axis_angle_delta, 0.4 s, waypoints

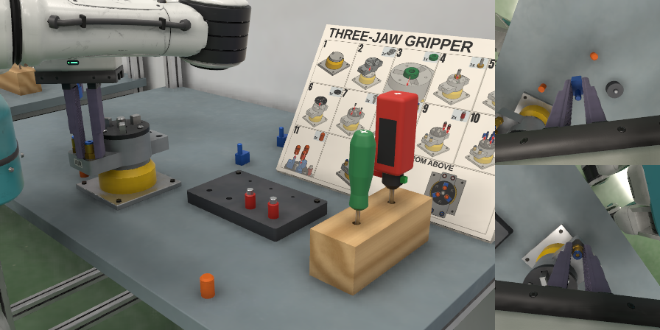R 259 42 101, 0 0 -100, -84 55 0, 20. L 302 298 148, 2 1 -100, 59 81 2, 17. Base. Camera 53 -853 414, 46 81 -37, 86 -50 -3

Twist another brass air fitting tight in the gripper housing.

right position: -0.1 -0.1 0.1; rotation: 0.00 -0.01 -1.00 22.2; gripper: 0.0
left position: 0.0 0.0 0.0; gripper: 0.0
base: 0.0 0.0 0.0
